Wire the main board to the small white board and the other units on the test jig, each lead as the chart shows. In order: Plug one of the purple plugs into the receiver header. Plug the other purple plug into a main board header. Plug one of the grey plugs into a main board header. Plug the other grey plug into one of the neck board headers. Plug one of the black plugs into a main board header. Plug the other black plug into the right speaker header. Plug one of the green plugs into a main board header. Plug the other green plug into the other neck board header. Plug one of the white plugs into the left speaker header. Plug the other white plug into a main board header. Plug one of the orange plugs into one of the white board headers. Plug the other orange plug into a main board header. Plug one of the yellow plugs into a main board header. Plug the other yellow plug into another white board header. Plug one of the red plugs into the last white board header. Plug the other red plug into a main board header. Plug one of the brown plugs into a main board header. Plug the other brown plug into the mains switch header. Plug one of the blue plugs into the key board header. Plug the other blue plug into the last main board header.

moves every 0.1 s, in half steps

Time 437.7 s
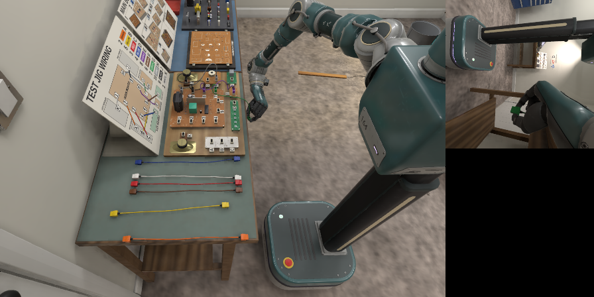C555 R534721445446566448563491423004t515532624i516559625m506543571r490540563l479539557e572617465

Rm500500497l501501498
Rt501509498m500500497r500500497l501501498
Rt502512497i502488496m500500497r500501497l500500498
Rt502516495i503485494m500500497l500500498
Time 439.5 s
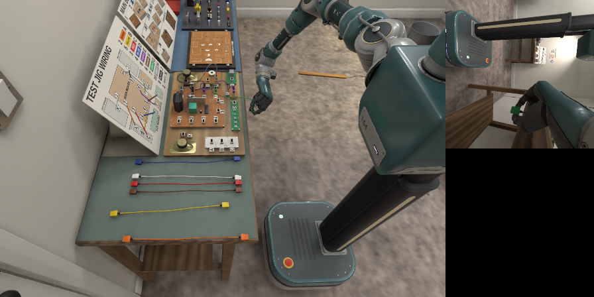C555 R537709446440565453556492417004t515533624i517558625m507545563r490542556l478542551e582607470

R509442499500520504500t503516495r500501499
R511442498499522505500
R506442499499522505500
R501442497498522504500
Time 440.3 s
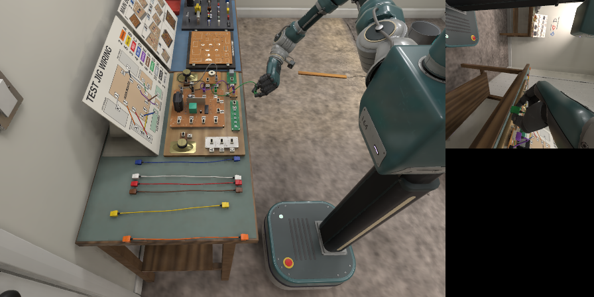C555 R536684447424561476526494404004t516533624i517558625m507545563r490543556l478542551e608588471

R490444499498520504500
R487444498498520504500
R483446498500518504500
R479448500500516504500
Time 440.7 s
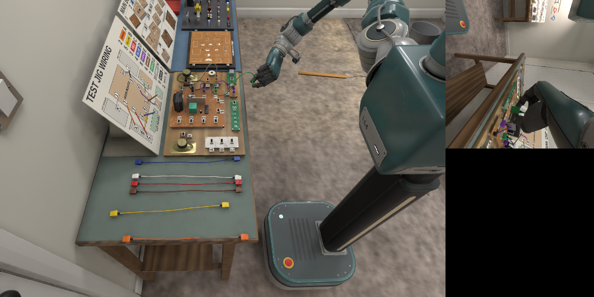C555 R533672447420559487512494401004t516533624i517558625m507545563r490543556l478542551e617582468

R477450504499516503500
R473452506499514503500
R469452506499512503500
R467454507499512503500
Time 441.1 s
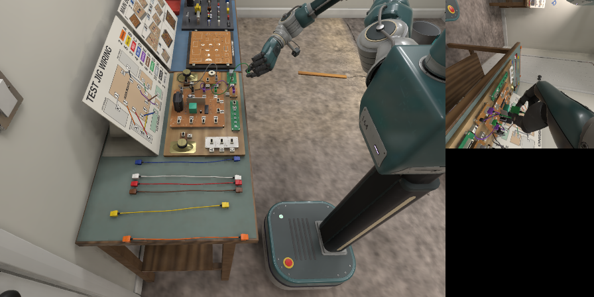C555 R526661449418557495502493400004t516533624i517558625m507545563r490543556l478542551e622578466

R465460511499510503500
R465464516499508503500
R463470519499506503500
R460474523501504502500
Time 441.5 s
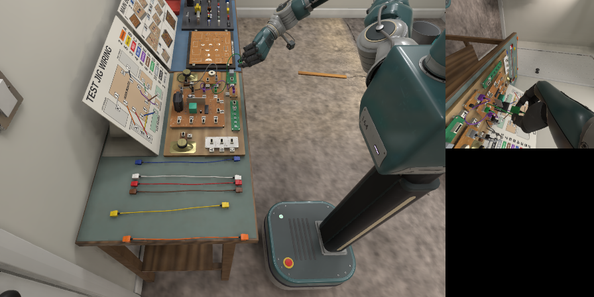C555 R520655453417556499497493400004t516533624i517558625m507545563r490543556l478542551e621577466

R458480527500504500500
R459484528500504500500
R461490532
R462496531
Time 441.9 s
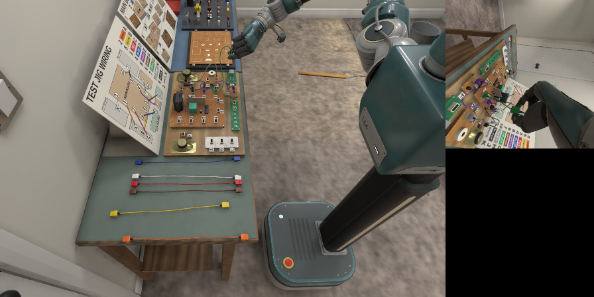C555 R509651461417556500495493400004t516533624i517558625m507545563r490543556l478542551e615579468

R462502531
R463508533
R466516529501502502500
R467522526
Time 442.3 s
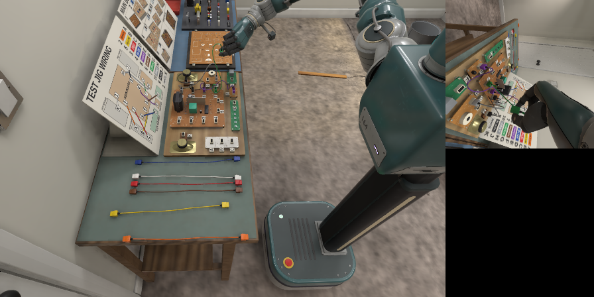C555 R501654468417556501494493400004t516533624i517558625m507545563r490543556l478542551e608584470

R466530522
R468538516
R471540510
R474540503
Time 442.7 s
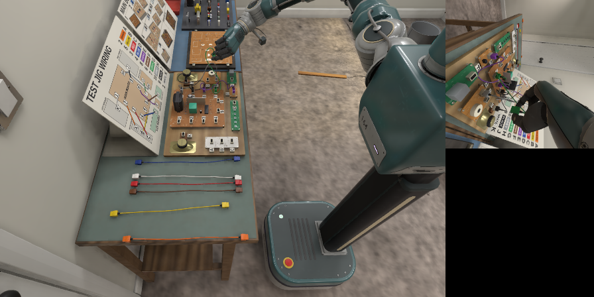C555 R494663472417556501494493400004t516533624i517558625m507545563r490543556l478542551e599590472

R478538499
R482536497
R487530494t501516495i502485495
R491524492
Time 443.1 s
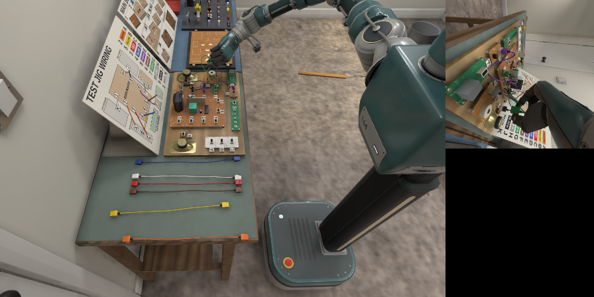C555 R490670471417556501494493400004t516533624i517559625m507545563r490543556l478542551e592595472

R493518492
R496512493t501516495i502483494
R500504496
hold
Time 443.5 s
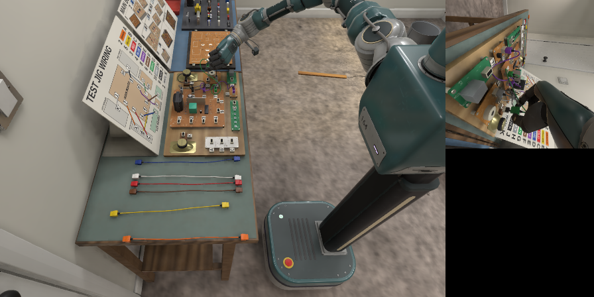C555 R489673470417556501494493400004t515533624i518558626m507545563r490543556l478542551e590597471

hold
R502500496
R501502495
R500504493
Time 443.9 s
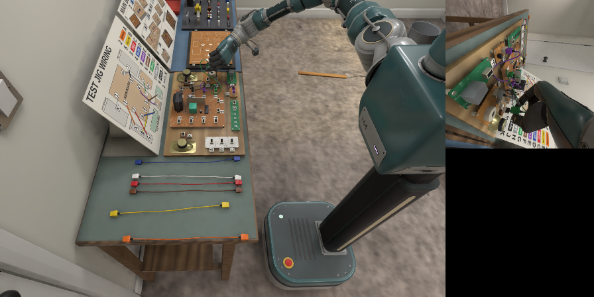C555 R489673470417556501494493400004t515533624i518558626m507545563r490543556l478542551e590597471

R500506493498500501500
R502508492
R502508492498502501500
R502508492
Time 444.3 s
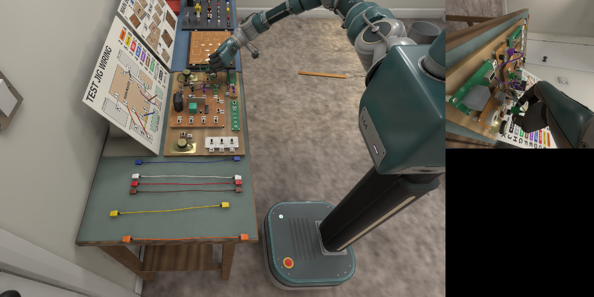C555 R489675469417555501493491401004t515533624i518558626m507545563r490543556l478542551e589598471

R503508494498500501500
R501508495
R500508493
R500508493
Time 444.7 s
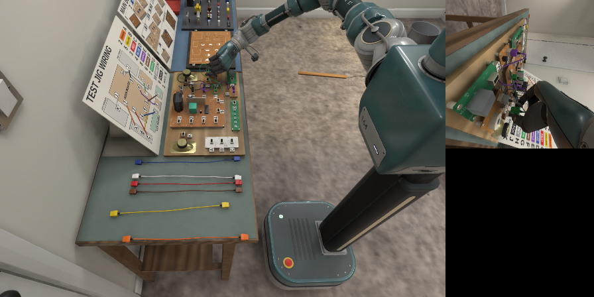C555 R489678468416555500493491401004t515533624i518558626m507545563r490543556l478542551e588599471

R500508493
R500508493
R502506492
R503506494
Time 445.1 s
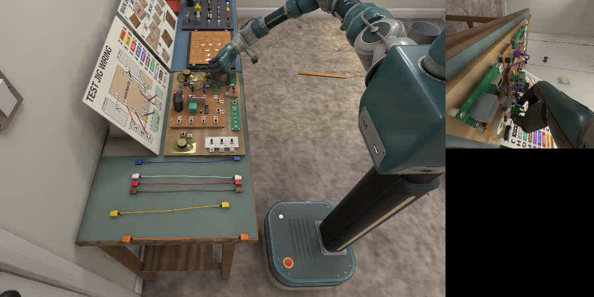C555 R488679466416555500493491401004t515533624i518558626m507545563r490543556l478542551e587600471

hold
hold
hold
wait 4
R501500497498502501500
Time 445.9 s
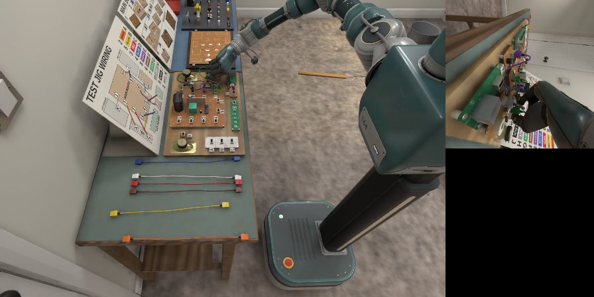C555 R489680466416555500493491401004t515533624i518558626m507545563r490543556l478542551e587600471

R501502497497502499500
R502504499496500498500
R502502499495500499500
R502502496495500499500
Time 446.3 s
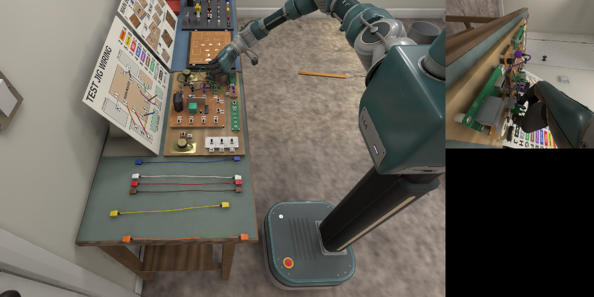C555 R489681466417556499492487401004t515533624i518558626m507545563r490543556l478542551e586601471

R502500496
hold
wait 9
R503500498
R503502498
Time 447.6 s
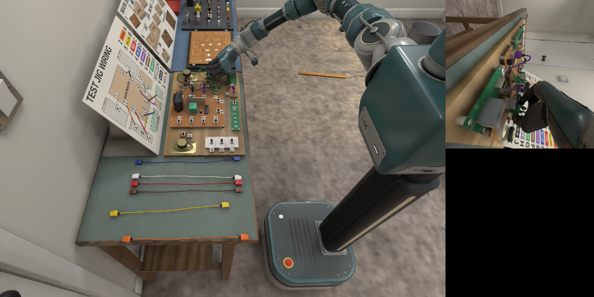C555 R489681466417556499492486401003t515533624i518558626m507545563r490543556l478542551e586601471

R502502499
R502502499
hold
R501502497
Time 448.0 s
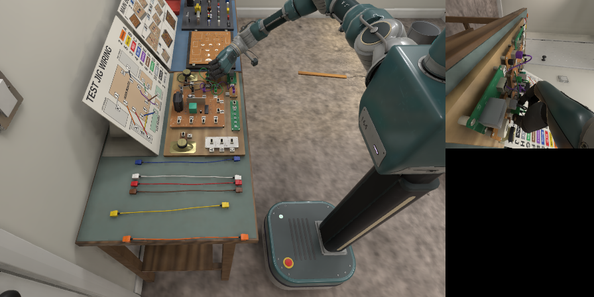C555 R489682466417556499492486401003t514533624i518558626m507545563r490543556l478542551e586602471

R501502497
R503502498
R503504498
R502504499
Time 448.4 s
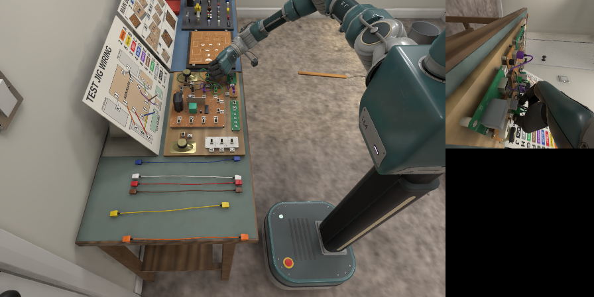C555 R489682466417556499492486401003t513534624i518558626m507545563r490543556l478542551e585602471

R502498499
hold
hold
hold
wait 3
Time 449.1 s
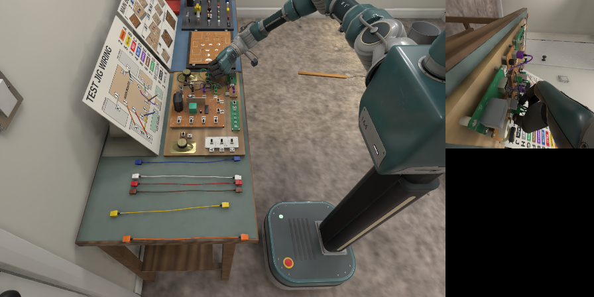C555 R489682466417556499492486401003t514533624i518558626m507545563r490543556l478542551e585602471

hold
hold
hold
hold
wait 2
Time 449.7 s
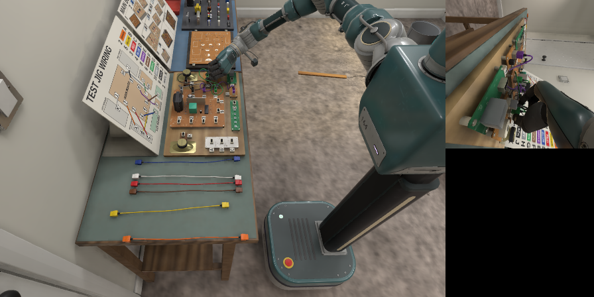C555 R489682466417556499492486401003t514533624i518558626m507545563r490543556l478542551e586602471

R502500499498500501500
R502502499496502500500
hold
R503502498
